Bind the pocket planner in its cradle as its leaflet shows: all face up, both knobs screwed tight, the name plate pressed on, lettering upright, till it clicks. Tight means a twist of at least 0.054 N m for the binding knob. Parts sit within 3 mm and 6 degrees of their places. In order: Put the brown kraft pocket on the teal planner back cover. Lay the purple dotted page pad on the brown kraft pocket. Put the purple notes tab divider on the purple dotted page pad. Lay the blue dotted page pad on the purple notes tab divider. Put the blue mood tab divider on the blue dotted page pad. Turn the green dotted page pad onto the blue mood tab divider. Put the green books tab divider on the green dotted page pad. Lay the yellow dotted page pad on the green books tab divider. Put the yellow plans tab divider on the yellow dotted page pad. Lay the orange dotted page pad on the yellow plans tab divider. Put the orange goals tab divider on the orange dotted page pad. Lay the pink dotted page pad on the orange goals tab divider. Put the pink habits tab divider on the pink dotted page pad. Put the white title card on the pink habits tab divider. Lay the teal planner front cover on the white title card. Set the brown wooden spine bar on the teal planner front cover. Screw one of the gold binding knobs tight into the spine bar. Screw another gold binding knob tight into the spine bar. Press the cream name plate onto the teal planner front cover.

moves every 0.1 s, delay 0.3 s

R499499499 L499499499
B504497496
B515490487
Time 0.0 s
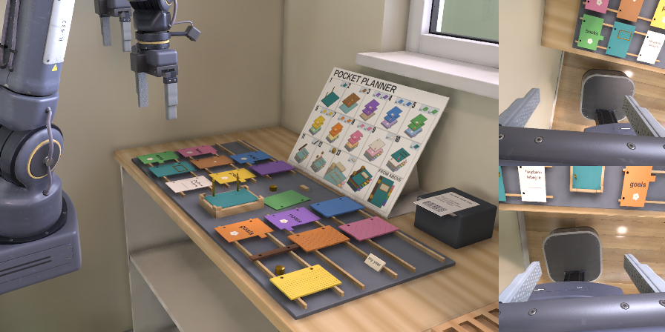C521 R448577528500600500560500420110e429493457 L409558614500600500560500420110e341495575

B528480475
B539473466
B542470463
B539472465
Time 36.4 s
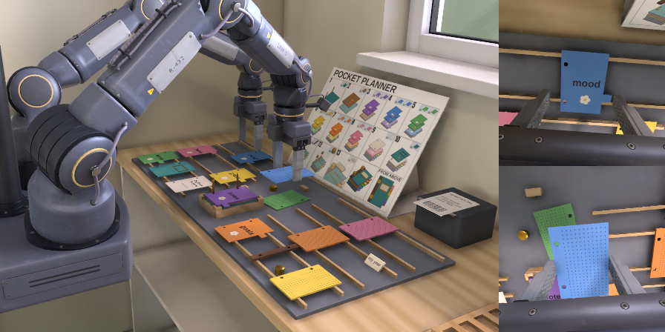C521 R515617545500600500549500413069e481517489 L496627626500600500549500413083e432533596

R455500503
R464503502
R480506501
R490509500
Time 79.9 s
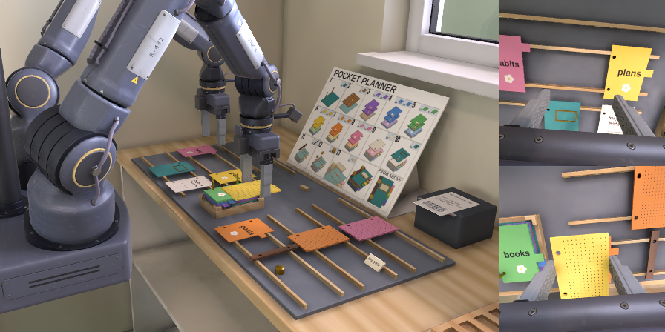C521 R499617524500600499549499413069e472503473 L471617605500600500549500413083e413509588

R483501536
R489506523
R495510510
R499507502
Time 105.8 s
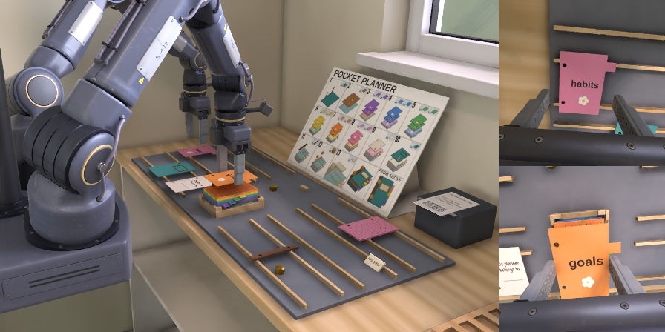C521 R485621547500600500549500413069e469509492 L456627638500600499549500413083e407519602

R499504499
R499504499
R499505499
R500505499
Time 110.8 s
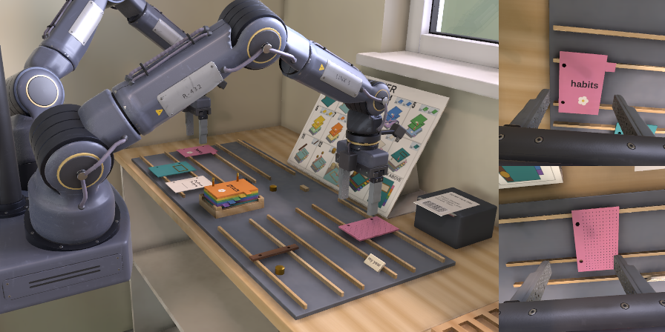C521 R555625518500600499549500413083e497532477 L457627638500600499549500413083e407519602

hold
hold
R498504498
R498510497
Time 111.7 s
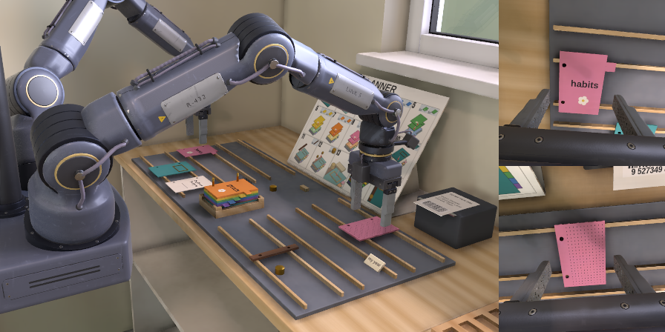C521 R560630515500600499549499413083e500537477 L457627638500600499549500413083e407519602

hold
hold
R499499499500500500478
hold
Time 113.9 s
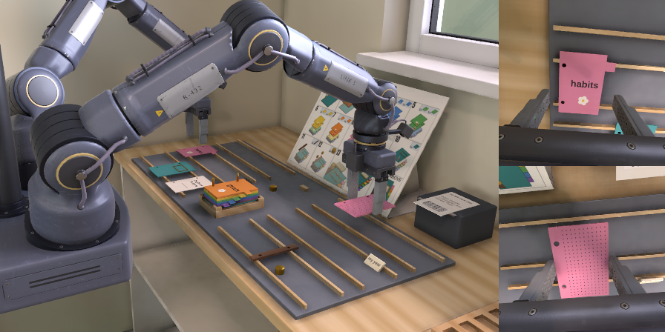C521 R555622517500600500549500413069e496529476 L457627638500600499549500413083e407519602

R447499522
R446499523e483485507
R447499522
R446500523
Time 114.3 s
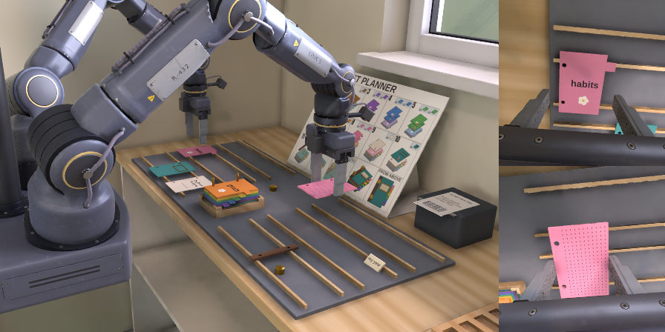C521 R537617524500600499549499413069e487518478 L456627638500600499549500413083e407519602

R447499523
R446499523
R448499522
R454500519
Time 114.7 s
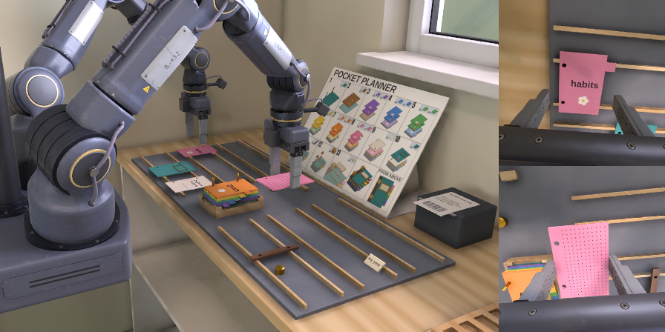C521 R513617535500600500549499413069e479512482 L457627638500600499549500413083e407519602

R462502515
R476507509
R488509504
R497507500
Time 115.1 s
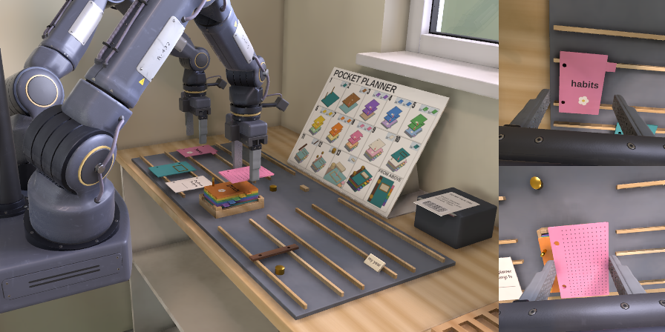C521 R492617545500600500549499413069e470508488 L456627638500600499549500413083e407519602

hold
hold
hold
hold
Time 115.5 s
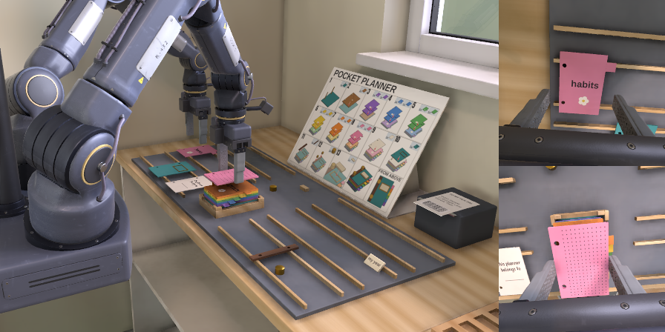C521 R485620547500600500549500413069e468509492 L457627638500600499549500413083e407519602

hold
R500501499
R499503499
R499504499
R500503499
R500503499
R500504499
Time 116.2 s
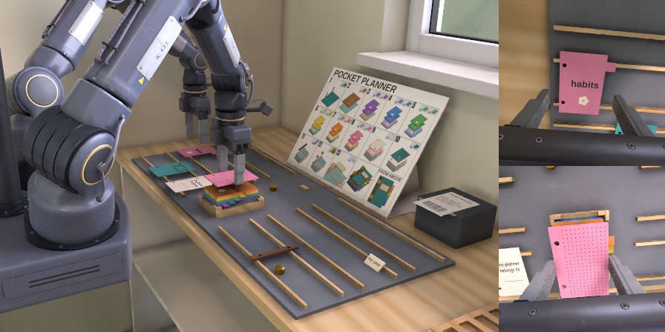C521 R485621547500600500549500413069e469509492 L456627638500600499549500413083e407519602

R499505499
R499505499
R500505499
R500504499
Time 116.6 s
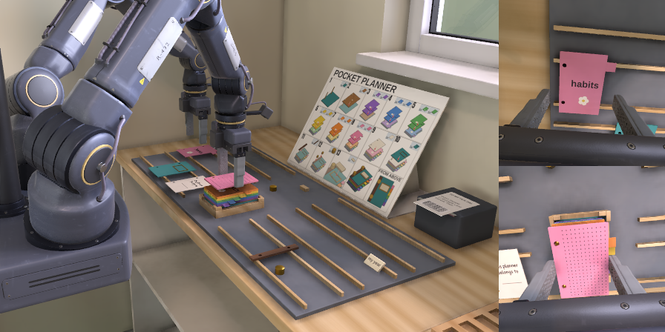C521 R485623547500600500549500413069e469510493 L456627638500600499549500413083e407519602

R500504499
R500504499501500500514
R500503499500500500510
hold
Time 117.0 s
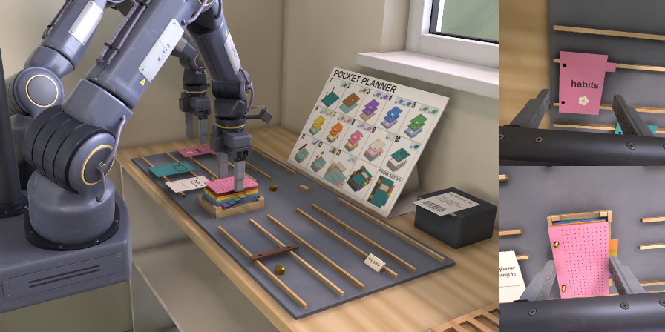C521 R485625548500600500549500413069e470511494 L456627638500600499549500413083e407519602

R499499499
hold
hold
hold
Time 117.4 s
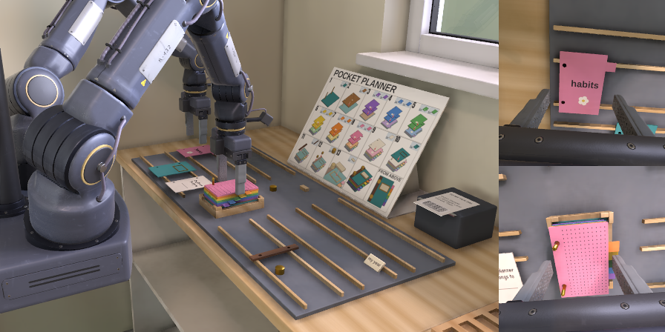C521 R485627548500600500549500413079e470512495 L456627638500600499549500413083e407519602

hold
hold
R500499498
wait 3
R500493499 L500504499
R500485498501500500460 L500510499
R502478492501500500460 L499516500
R505477482500500500460 L499518500
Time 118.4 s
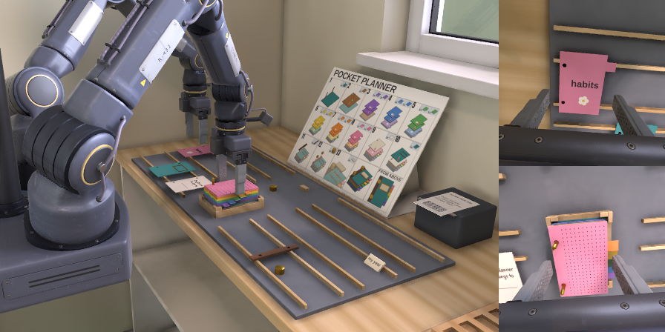C521 R485626547500600499549500413079e470511495 L456627638500600499549500413083e407519602

R511483467500500500460 L499517499
R516493455 L500513499500500500478
R519499447 L500507499
R519501445 L500502499
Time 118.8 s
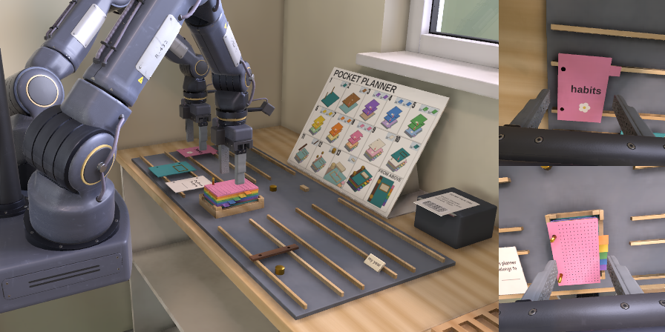C521 R486620545500600500549500413066e469507489 L456632639499600499549500413083e409522604

R519504445
R519507444
R519510446
R520512446
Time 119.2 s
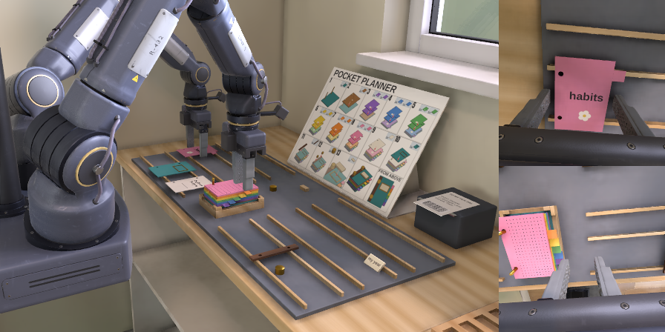C521 R494617524500600500549501413033e470503474 L457637639499600499549499413083e410524605

R518513450
R516513453
R512509466
R507506477
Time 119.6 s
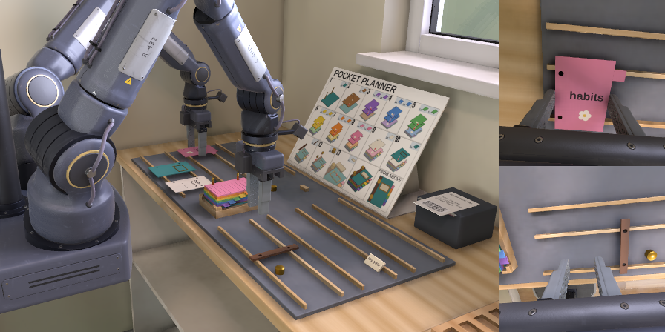C521 R502621502500600501549501413033e472502462 L457637639499600499549500413069e410524605

R502502490
L499498499
L499492499
R500500500 L500483499
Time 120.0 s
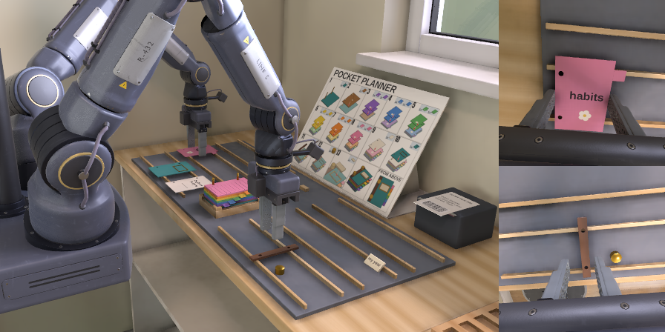C521 R507626488500600501549501413033e474503455 L457637639499600499549500413069e410524605

L502469494
L504459486
R499499499 L508461472
L512471460
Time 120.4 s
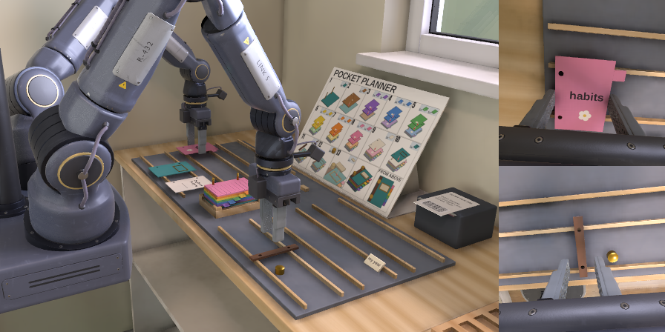C521 R507626487500600500549500413033e474503455 L456635639499600499549500413069e409523604

L515484451
L517493446
L516498444500500500500
L517499443
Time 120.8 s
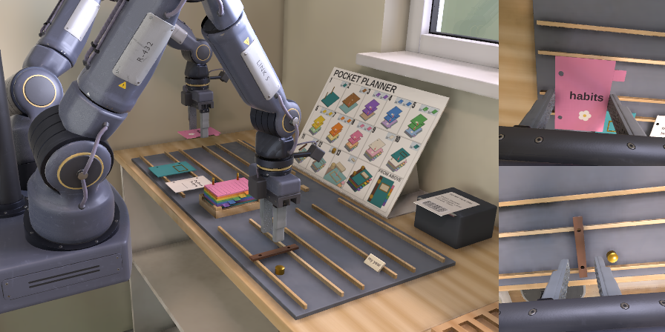C521 R508626487500600500549500413033e474503455 L459620631500600499549500413069e406513597

L517499443
L517500443
L517500444
L517499444
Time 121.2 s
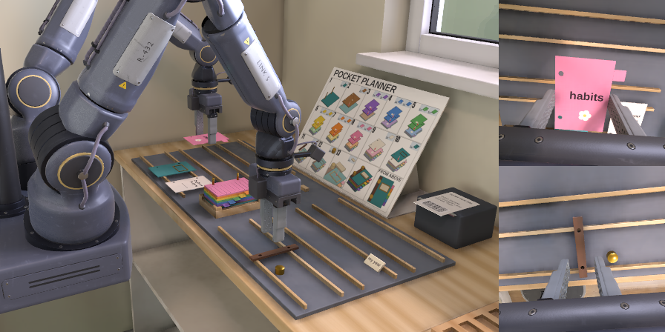C521 R508626487500600500549500413033e474503455 L467617606499600500549500413069e410508588

L517499443
L516499444
L517500442
L517499444
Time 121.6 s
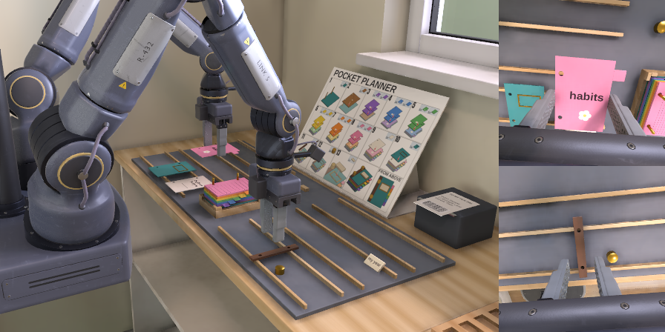C521 R508626487500600500549500413033e474503455 L475618582499600500549500413069e417506579

L514500451
L511502460
L507506475
L504509488
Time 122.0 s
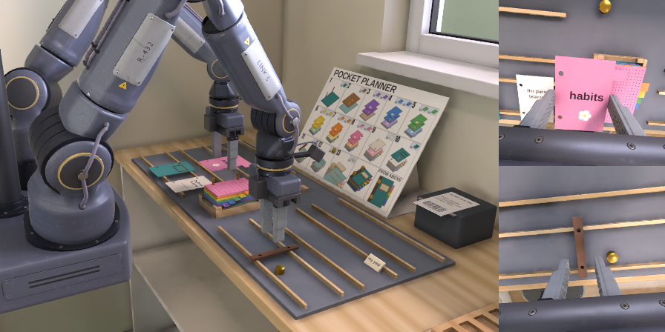C521 R508626487500600500549500413033e474503455 L482618559499600500549500413069e424507568

L500507497
hold
L499500500
hold
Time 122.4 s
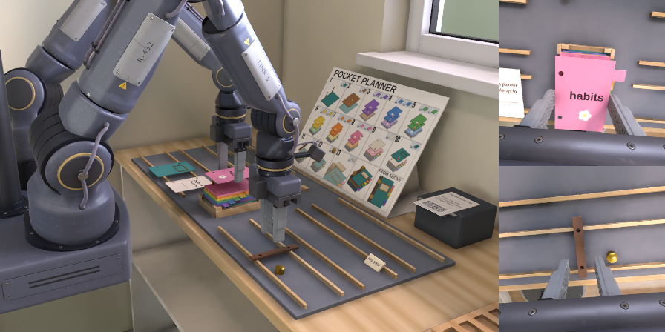C521 R508626486500600500549500413033e474503455 L486620547499600500549500413069e430509562

hold
hold
R499499501 L498499501
L498499502
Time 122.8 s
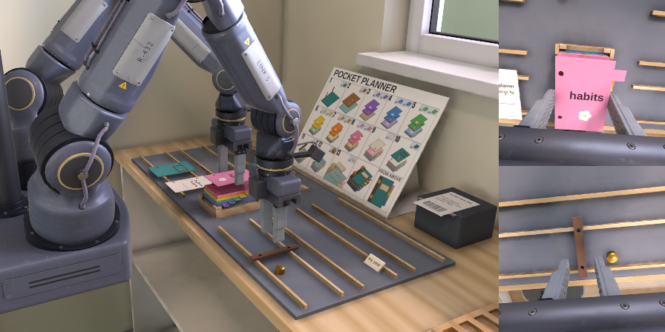C521 R508626487500600500549500413033e474503455 L486621547499600499549500413069e430509562

hold
hold
hold
L499500500
L499502499
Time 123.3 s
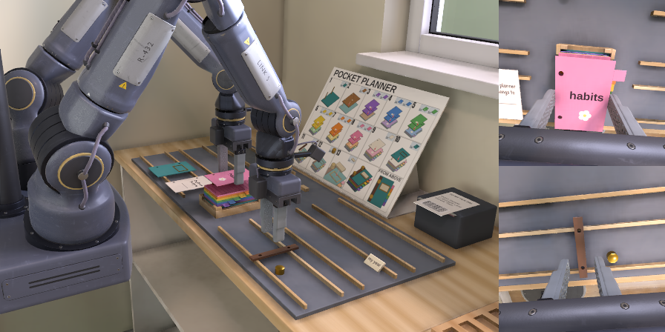C521 R508626487500600500549500413033e474503455 L485621547499600499549500413069e430509562

L499503499
L499504500
L498504500
L498504500
L499504500
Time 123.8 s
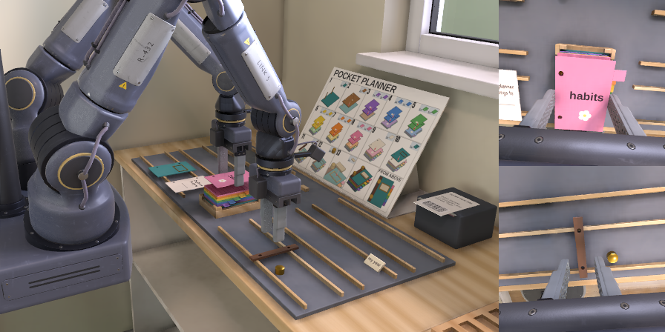C521 R508626487500600500549500413033e474503455 L485622547499600499549500413069e430509562

L500505501
L499506501
L499505500
L499504500
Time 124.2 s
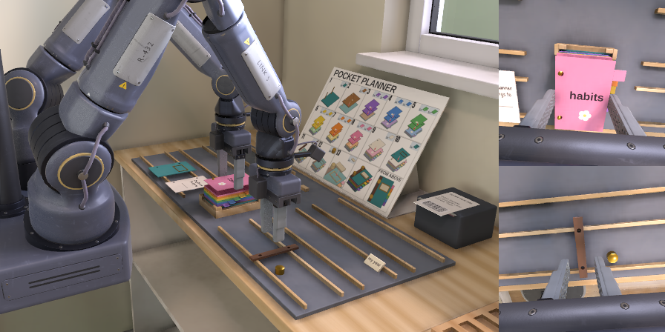C521 R508626487500600500549500413033e474503455 L485624547499600500549500413069e431510562

L499503500
L499501500500500499514
L499501500500500499510
hold
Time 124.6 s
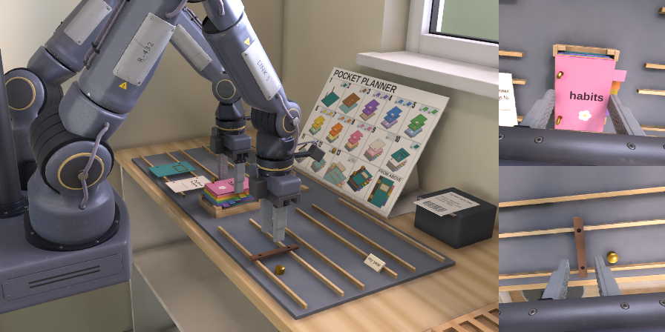C521 R508626487500600500549500413033e474503455 L485626547499600500549500413069e433511561

hold
hold
hold
hold
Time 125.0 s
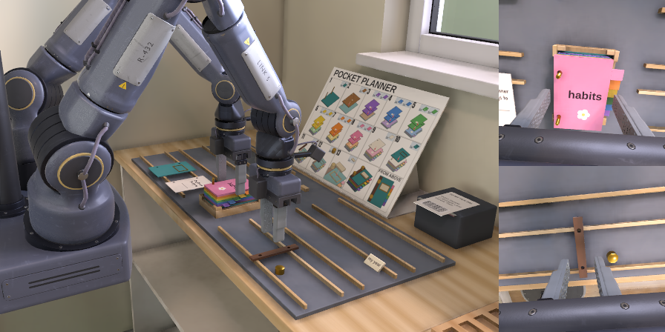C521 R508626487500600500549500413033e475503455 L485626547500600500549500413082e433511561

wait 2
L499492500
L498485501500500500504e492495505
L494477505
L487476512
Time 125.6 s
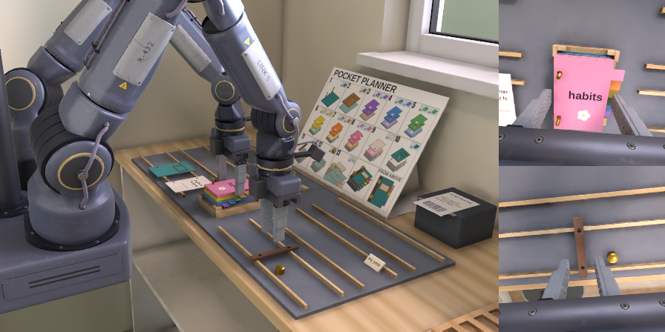C521 R508626487500600500549500413033e474503455 L485626547500600500549500413079e433511561

L476483523
L466494533
L461504539
L460511540
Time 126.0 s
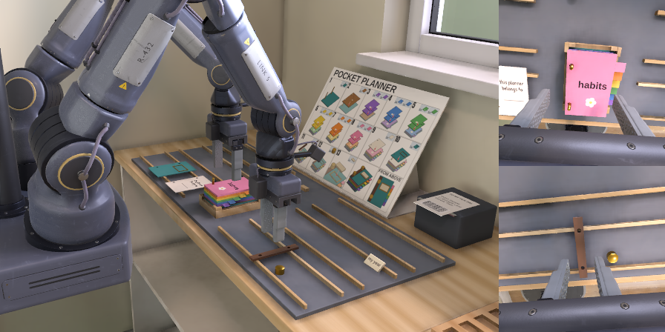C521 R508626487500600500549500413033e474503455 L482618550500600500549500413083e427507564

L462517536500500501500
L467520531
R499500500 L476517523
L485511514
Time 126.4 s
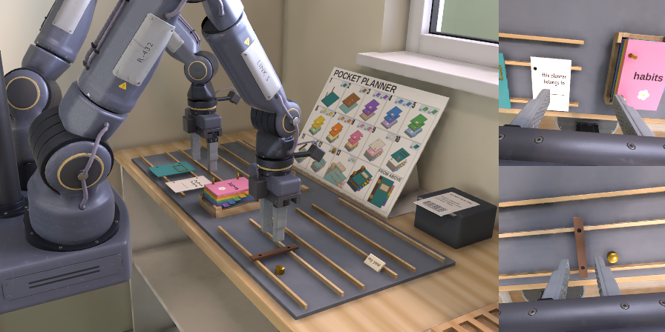C521 R508626487500600500549500413033e474503455 L467620566500600499549499413083e416503572

L493505507
hold
R499499500
hold
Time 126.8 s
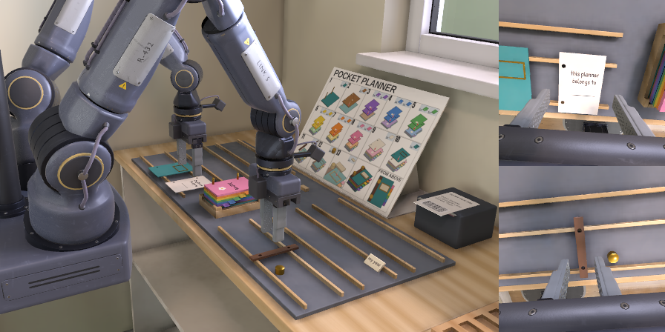C521 R508626487500600500549500413033e474504455 L459626574500600499549500413083e413504577

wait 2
L499505499
L499511499
L499516499
L499519499
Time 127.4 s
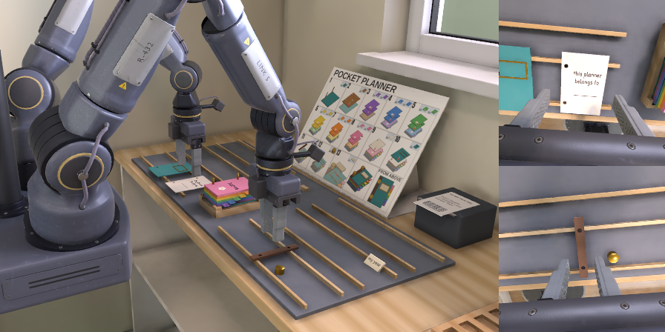C521 R508626487500600500549500413033e474503455 L458627575499600500549500413083e413504577

L499518499
L499514500
L499507500
hold
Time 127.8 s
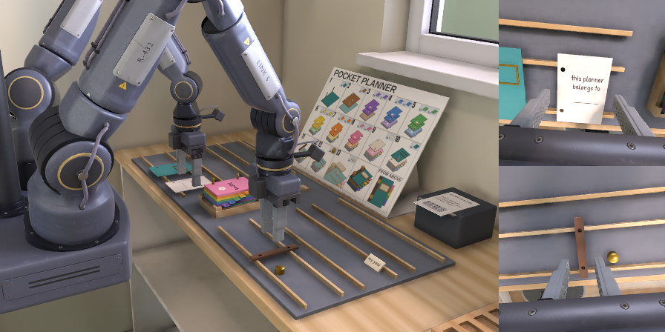C521 R508626487500600500549500413033e474503455 L458634574499600500549500413083e418507577

hold
L499499500500500499478
hold
hold
hold
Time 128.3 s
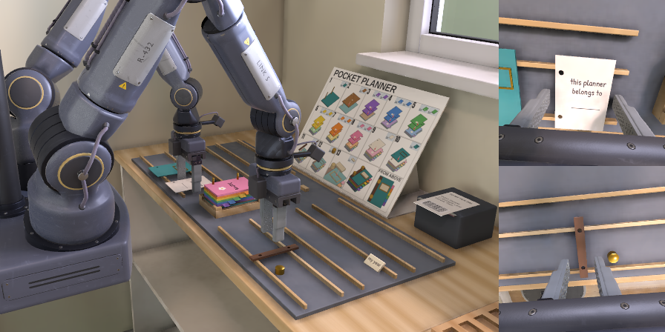C521 R508626487500600500549500413033e474503455 L458637574499600500549500413083e421509577

hold
hold
hold
hold
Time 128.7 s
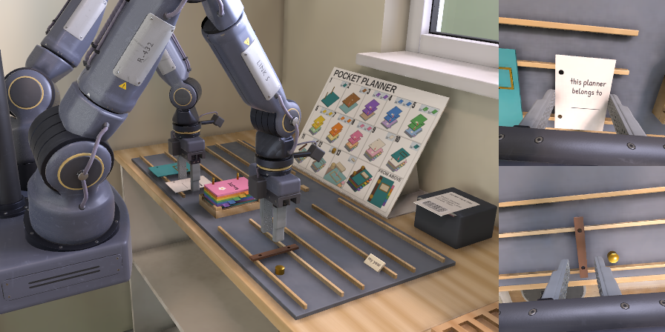C521 R508626487500600500549500413033e474503455 L458637574500600500549500413069e421509578

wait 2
L500498500
L500494500
L500487499
L501474497
L505465493
L514462486
L522467477500500501500
